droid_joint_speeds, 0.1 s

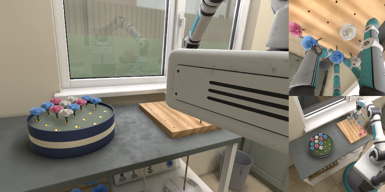R joints 37 62 64 2 57 3, 599 -393 126, -3 6 -100, 76 -65 -6, 39, tips 0 -27 146, 105 -34 136, 16 22 146, -16 22 146, -108 -35 133. Torso joints 767. Base. Camera 8 370 347, 76 -59 -28, -61 -79 3

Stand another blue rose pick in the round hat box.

[0.00, 0.00, 0.00, 0.00, 0.00, 0.00, 0.85, 0.000, 0.000, 0.000, -0.014, 0.005, 0.007, 0.000, 0.000, 0.000, 0.000, 0.000, 0.000, 0.015, 0.005, 0.013, 0.000, 0.000, 0.000, 0.00]
